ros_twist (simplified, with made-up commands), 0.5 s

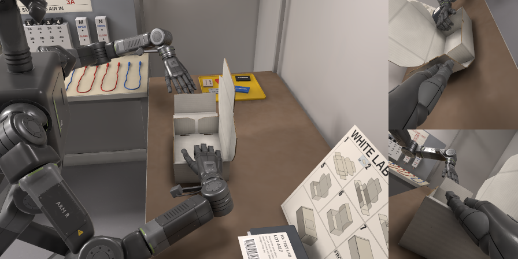R 465 -126 28, -3 65 -76, 15 75 64, 0, tips 65 95 80, 23 80 105, 5 84 111, -13 78 106, -32 69 91. L 456 276 90, 8 -3 -100, -27 96 -5, 29, tips 56 -104 74, 27 -143 98, 5 -153 103, -17 -145 97, -40 -121 88. Base. Camera 302 -920 720, 16 82 -56, 98 -20 -1

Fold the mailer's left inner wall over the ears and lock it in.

right_twist: {linear: {x: 0.000, y: 0.000, z: 0.000}, angular: {x: 0.00, y: 0.00, z: 0.00}}
right_gripper: {position: 0.000}
right_thumb: {thumb_x: -0.001, thumb_y: 0.002, thumb_z: 0.001}
right_index: {index_x: 0.000, index_y: 0.000, index_z: 0.000}
right_middle: {middle_x: 0.000, middle_y: 0.000, middle_z: 0.000}
right_ring: {ring_x: 0.000, ring_y: 0.000, ring_z: 0.000}
right_little: {little_x: 0.000, little_y: 0.000, little_z: 0.000}
left_twist: {linear: {x: 0.029, y: -0.145, z: 0.039}, angular: {x: -0.08, y: 0.11, z: -0.37}}
left_gripper: {position: 0.031}
left_thumb: {thumb_x: 0.000, thumb_y: 0.000, thumb_z: 0.000}
left_index: {index_x: -0.001, index_y: -0.002, index_z: -0.002}
left_middle: {middle_x: 0.000, middle_y: 0.000, middle_z: 0.000}
left_ring: {ring_x: 0.000, ring_y: 0.000, ring_z: 0.000}
left_little: {little_x: 0.000, little_y: 0.000, little_z: 0.000}
cmd_vel: {linear: {x: 0.000, y: 0.000}, angular: {z: 0.000}}
